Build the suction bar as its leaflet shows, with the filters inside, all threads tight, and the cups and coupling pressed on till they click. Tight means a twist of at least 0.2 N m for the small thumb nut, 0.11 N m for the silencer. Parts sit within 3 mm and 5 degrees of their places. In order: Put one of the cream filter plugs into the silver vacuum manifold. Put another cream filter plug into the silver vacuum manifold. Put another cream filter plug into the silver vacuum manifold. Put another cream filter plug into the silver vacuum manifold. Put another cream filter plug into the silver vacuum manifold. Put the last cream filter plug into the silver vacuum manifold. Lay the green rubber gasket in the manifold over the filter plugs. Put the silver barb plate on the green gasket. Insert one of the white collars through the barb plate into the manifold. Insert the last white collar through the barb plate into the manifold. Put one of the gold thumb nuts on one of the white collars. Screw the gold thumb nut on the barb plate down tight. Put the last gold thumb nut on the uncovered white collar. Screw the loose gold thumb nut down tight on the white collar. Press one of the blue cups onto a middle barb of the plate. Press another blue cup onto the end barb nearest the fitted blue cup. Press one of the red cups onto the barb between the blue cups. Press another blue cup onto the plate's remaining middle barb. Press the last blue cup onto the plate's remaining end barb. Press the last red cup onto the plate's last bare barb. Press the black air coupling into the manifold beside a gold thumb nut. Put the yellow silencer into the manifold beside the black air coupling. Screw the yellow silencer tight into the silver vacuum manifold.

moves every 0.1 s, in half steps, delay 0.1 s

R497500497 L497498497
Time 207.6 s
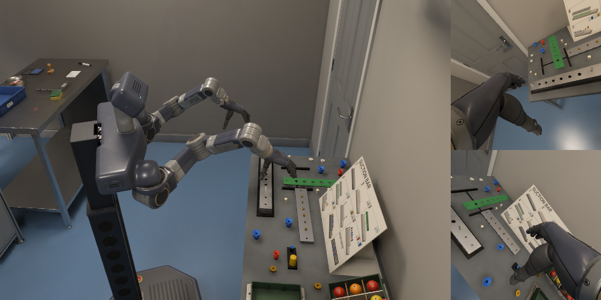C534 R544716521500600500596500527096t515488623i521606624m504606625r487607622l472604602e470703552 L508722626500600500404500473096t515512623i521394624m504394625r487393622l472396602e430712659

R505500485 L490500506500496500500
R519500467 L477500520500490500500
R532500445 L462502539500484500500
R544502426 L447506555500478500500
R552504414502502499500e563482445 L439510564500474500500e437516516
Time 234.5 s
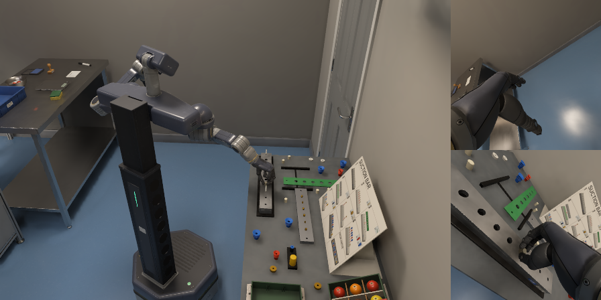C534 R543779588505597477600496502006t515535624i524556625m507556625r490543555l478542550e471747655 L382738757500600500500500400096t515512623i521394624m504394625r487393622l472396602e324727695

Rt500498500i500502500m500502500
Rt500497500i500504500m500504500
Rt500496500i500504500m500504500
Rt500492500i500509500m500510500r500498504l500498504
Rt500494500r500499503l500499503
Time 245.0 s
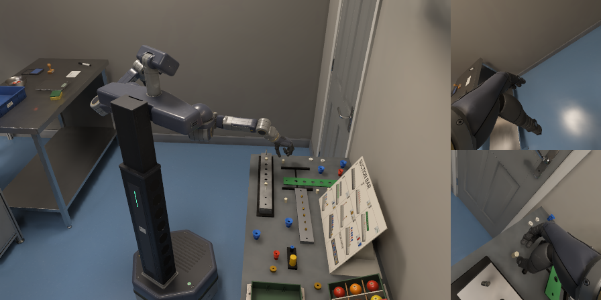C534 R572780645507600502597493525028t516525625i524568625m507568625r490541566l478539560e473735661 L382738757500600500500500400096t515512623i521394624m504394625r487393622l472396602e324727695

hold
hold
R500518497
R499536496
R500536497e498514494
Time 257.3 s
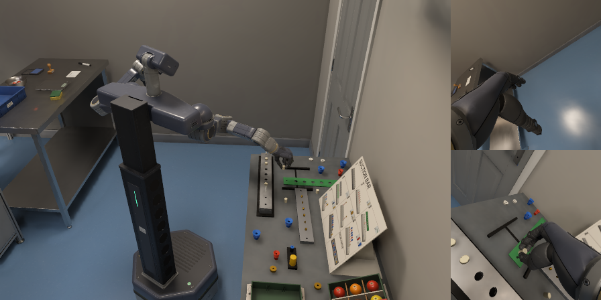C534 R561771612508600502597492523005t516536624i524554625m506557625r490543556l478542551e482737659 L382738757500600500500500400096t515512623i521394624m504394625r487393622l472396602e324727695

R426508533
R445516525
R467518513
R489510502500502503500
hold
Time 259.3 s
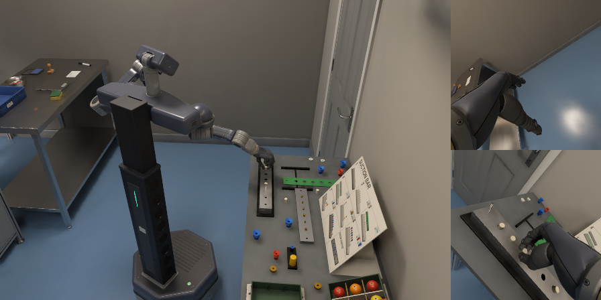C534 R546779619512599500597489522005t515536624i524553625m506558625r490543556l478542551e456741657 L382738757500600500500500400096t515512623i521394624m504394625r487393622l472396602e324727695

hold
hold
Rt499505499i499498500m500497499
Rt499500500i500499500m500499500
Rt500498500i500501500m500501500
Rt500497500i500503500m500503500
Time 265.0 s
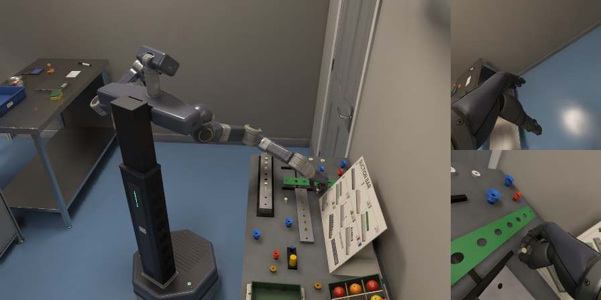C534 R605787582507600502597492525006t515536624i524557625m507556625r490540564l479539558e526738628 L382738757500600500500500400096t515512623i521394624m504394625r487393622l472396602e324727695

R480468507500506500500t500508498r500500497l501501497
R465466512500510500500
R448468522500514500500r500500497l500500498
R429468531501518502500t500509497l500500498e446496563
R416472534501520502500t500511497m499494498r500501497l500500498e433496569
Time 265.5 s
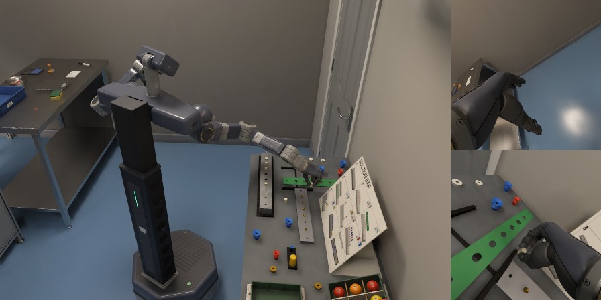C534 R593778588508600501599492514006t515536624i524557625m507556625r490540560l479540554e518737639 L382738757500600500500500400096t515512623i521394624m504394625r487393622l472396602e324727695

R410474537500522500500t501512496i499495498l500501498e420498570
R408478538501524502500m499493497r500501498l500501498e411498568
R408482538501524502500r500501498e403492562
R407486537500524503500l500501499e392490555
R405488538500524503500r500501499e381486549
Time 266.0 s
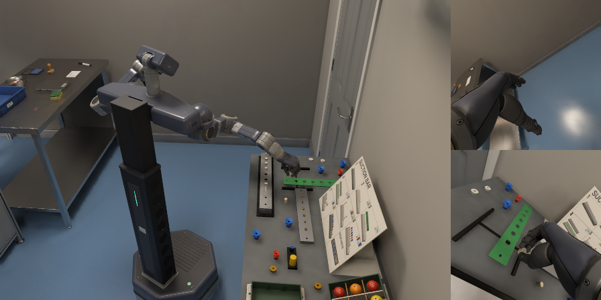C534 R568773598508600500599492492005t515536624i524557625m506556626r490542556l478541551e492736657 L382738757500600500500500400096t515512623i521394624m504394625r487393622l472396602e324727695

R408494538501524502500e371482539
R411498538501524502500e365470528
R424506532500520503500
R445516522500514503500
R470516511498508501500
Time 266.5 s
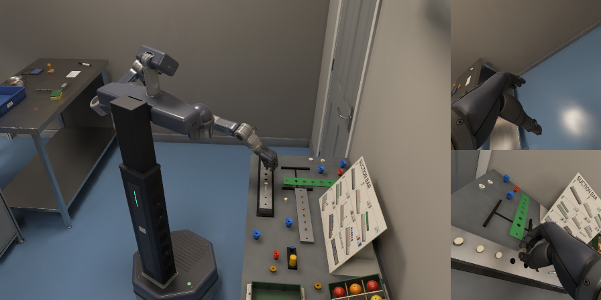C534 R546773608508600499596492472005t515537624i524557625m505555626r490542556l478542551e459730663 L381738757500600500500500400096t515512623i521394624m504394625r487393622l472396602e324727695

R489508502500504500500t499509498m500495498r499501499
R499504498t499507498i499496499m501496498
Rr500501500
hold
hold
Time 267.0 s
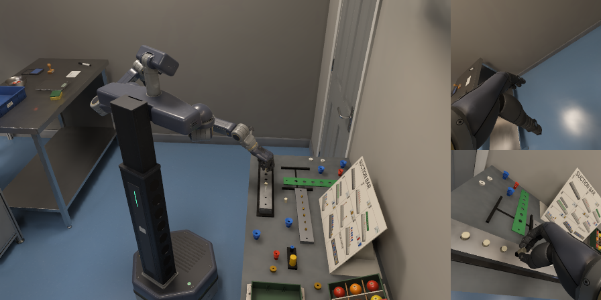C534 R545774608508600498595492471006t515536625i524557625m507556626r490543556l478542551e456730662 L382738757500600500500500400096t515512623i521394624m504394625r487393622l472396602e324727695

hold
hold
R502502499
hold
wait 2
R500504494500500503500
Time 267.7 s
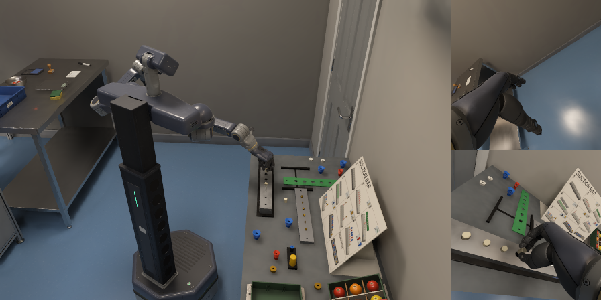C534 R545774609508600498595492471006t515536625i524557625m507556626r490543556l478542551e456730662 L382738757500600500500500400096t515512623i521394624m504394625r487393622l472396602e324727695

R501510492
R502514493500500503500
R500516494
R499518496
R500518497
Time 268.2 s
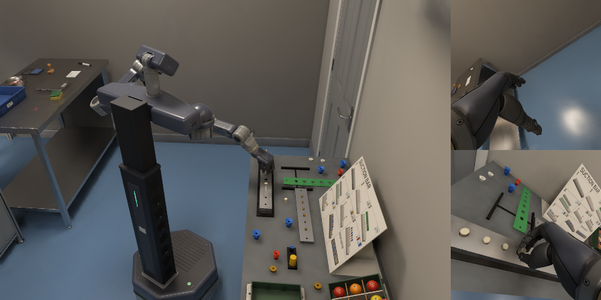C534 R545778608506600498595494471006t515536625i524557625m507556626r490543556l478542551e457732662 L382738757500600500500500400096t515512623i521394624m504394625r487393622l472396602e324727695

hold
hold
hold
hold
Rt500506498i499497499m499497498
Rt500502500i500499500m500499500
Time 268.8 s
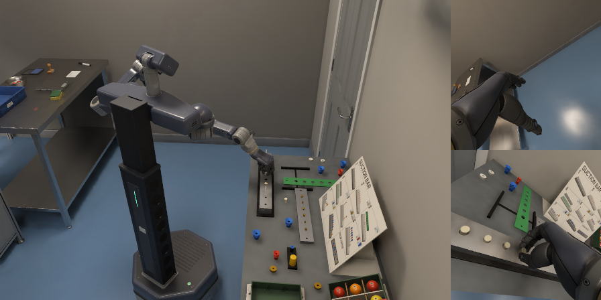C534 R545779608506600498595494471006t515536624i524557625m507556626r490543556l478542551e456732661 L382738757500600500500500400096t515512623i521394624m504394625r487393622l472396602e324727695

Rt500499500i500501500m500501500
Rt500498500i500502500m501502500
R500502497t500496500i500503500m500503500
Rt500496500i500504500m500504500
Rt500489500i500510500m500511500r500498503l501498502
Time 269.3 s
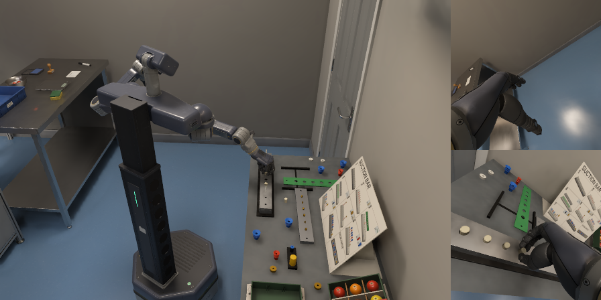C534 R545779608506600498595494471012t515533624i524561625m507560626r490543556l478542551e456733661 L382738757500600500500500400096t515512623i521394624m504394625r487393622l472396602e324727695

Rt500488500i500508500r500497504l500499503
Rt500489500m500506500r500498507l501498506
Rt500492500
R500498497r500500504l500500503
R500484497r500500502l500500502
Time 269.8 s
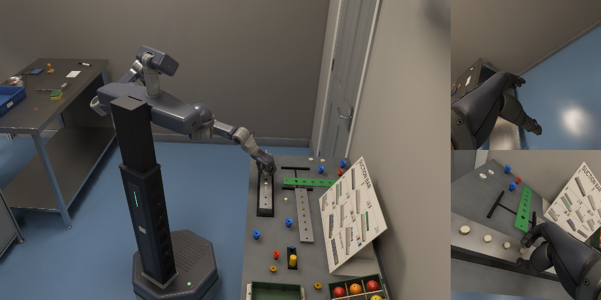C534 R545779608506600498595494471033t515521624i524568625m507568626r490540564l479539557e456732661 L382738757500600500500500400096t515512623i521394624m504394625r487393622l472396602e324727695

R502466496t500501500r500500502l500500502
R505456485t500505500
R513456470r500500501e550482512
R528470447t500504500
R537486424500498500500
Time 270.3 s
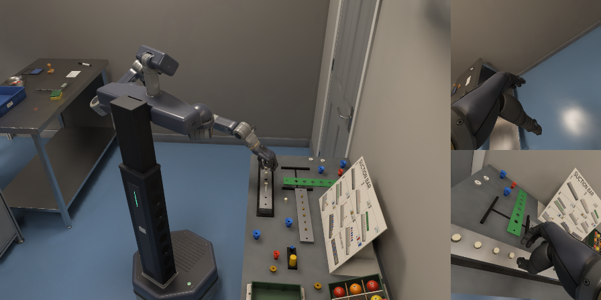C534 R548769602506600498595494471029t515524624i524568625m507568626r490540566l478539559e469729663 L381738757501600500500500400096t515512623i521394624m504394625r487393622l472396602e324727695

R544498411
R546504407502498499500
R544510405e624520447
R542516405e610516440
R538522416499498498500e586518440
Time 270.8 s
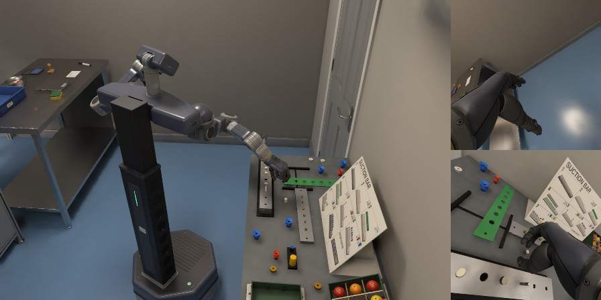C534 R560771577506600499596494472028t515525624i524568625m507568626r490540566l478539559e504736651 L382738757500600500500500400096t515512623i521394624m504394625r487393622l472396602e324727695

R530530431e560520447
R518538457
R507540481
R502526493
hold
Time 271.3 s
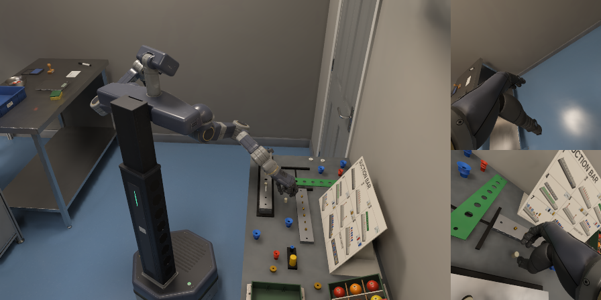C534 R565780567506600498596494473028t515525624i524568625m507568626r490540566l478539559e511741643 L382738757500600500500500400096t515512623i521394624m504394625r487393622l472396602e324727695

hold
hold
R499518498502500499500
R498534501
R498536501
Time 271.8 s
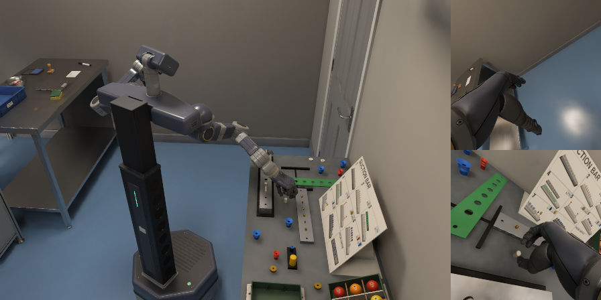C534 R565784567507600498596493473028t515525624i524568625m507568626r490540566l478539559e510743643 L382738757500600500500500400096t515512623i521394624m504394625r487393622l472396602e324727695

R499528498
R500514497
R499504498
hold
hold
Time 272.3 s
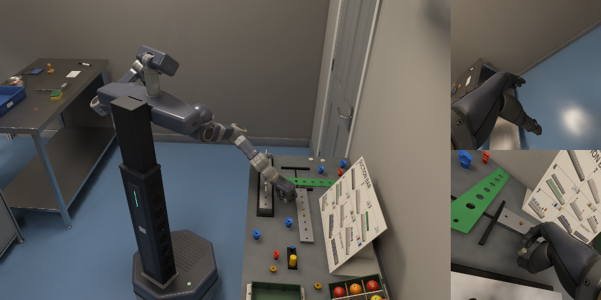C534 R565788567507600498596493473028t515525624i524568625m507568626r490540566l478539559e508745643 L382738757500600500500500400096t515512623i521394624m504394625r487393622l472396602e324727695

Rt500503500i500495500m500495499
Rt500504500m500494499
Rt500504500i500495500m500494500
Rt500504500i500494500m500495500
Rt500503500i500495500m500495500
Rt500503500i499494500m500495500
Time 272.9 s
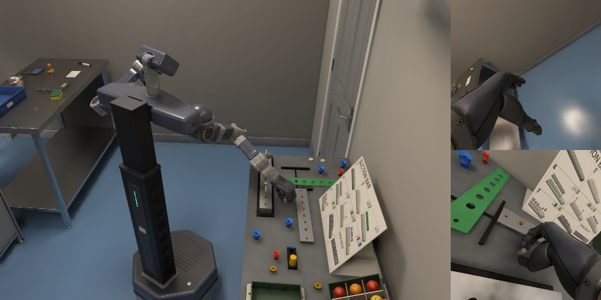C534 R565788567507600498596493473016t515531624i524561626m507561625r490540566l478539559e508745643 L382738757500600500500500400096t515512623i521394624m504394625r487393622l472396602e324727695

Rt500504500i499494500m500495500
R500500497t500504500i500494500m500495500
Rt500499500i500494500m500494500
Rt500504499i500498499m499498499
Rt501509497i499497498m499498498r500500498l501500498
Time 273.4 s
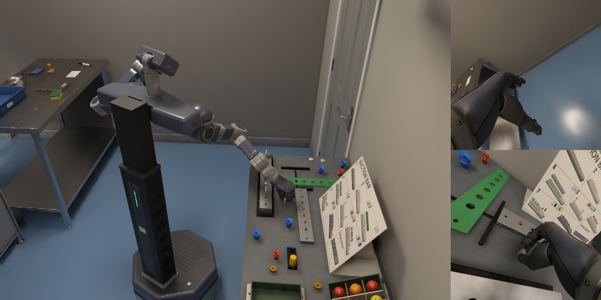C534 R565787567507600498596493473008t515531625i524554626m507554626r490540566l478539559e508745642 L382738757500600500500500400096t515512623i521394624m504394625r487393622l472396602e324727695

Rt501515495i499497497m499497497r500500497
R500498500t501512496l501500497
R495482504500502500500i498494498m500494497r500500497e499484511
R489464512500504500500r500500497l500500498e494476521
R475450532500506500500r500500497l500500498e475468538
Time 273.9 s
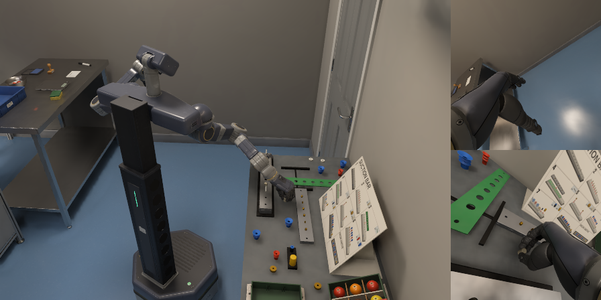C534 R564785568507600498596493472006t516535623i524555625m506555625r490540562l479539556e508742645 L382738757500600500500500400096t515512623i521394624m504394625r487393622l472396602e324727695

R464444553500510500500r500500497l500500498e450458558
R453446568500512500500e422450569
R447454576500514500500r500501497l500501498
R442472580501516502500
R445492577501516502500
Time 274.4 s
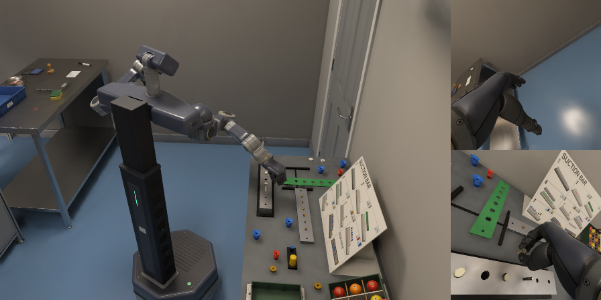C534 R553771586507600497592492462006t516534624i524555625m506555625r490541558l479540553e483729662 L382738757500600500500500400096t515512623i521394624m504394625r487393622l472396602e324727695

R458510561501512502500r499501499l500501499e381460525
R472520541500506500500e417472509
R487516519500504500500e456488501
Rt500510498r500501499l500501499e487496501
hold
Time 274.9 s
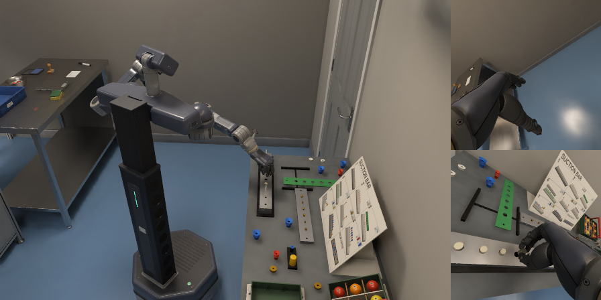C534 R544774598507600497589492454006t516534624i523555625m506555625r490542557l478541552e464724665 L382738757500600500500500400096t515512623i521394624m504394625r487393622l472396602e324727695

hold
R499506496
R500514494499500498500
R502516496
R500518497499500498500
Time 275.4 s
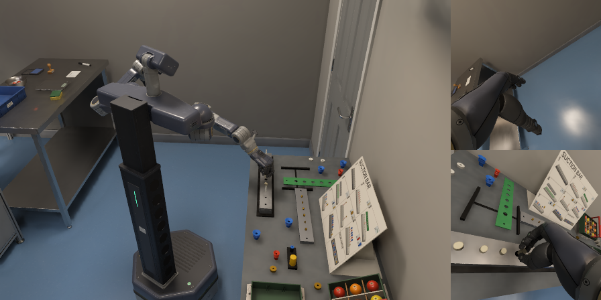C534 R544776598508600496589492454006t516534624i523554625m506555625r490542556l478542551e463726664 L382738757500600500500500400096t515512623i521394624m504394625r487393622l472396602e324727695

R500518497
R500518497t499511496m500495498r500501500
hold
hold
hold
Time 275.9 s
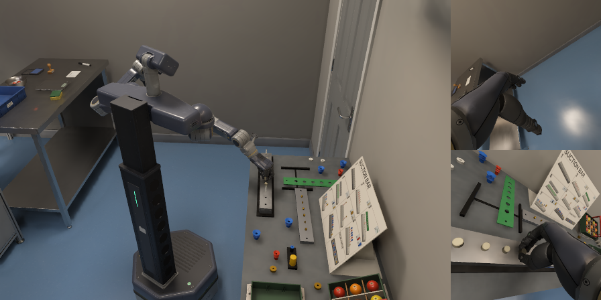C534 R544779598508600496589491455006t515534624i523554625m507555625r490543556l478542551e462728664 L382738757500600500500500400096t515512623i521394624m504394625r487393622l472396602e324727695

Rt500505499i500497499m499497499
Rt501500500i500501500m500499500
Rt500499500i500502500m500501500
Rt500497500i500503500m500503500
Rt500496500i500503500m500504500
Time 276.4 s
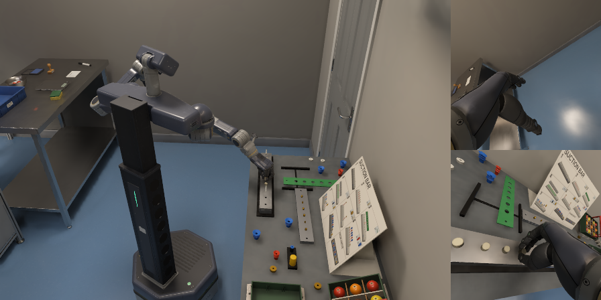C534 R544779598508600496589491455009t516532624i524556626m507556626r490543556l478542551e462728664 L382738757500600500500500400096t515512623i521394624m504394625r487393622l472396602e324727695

Rt500492500i500510500m500510500r500499502l500499501
Rt500490500i500511500m500510500r500500504l501498505
Rt499490500r500499504l500499503
R500502497t499492500r500497504l501498505
Rr500498504l500499504
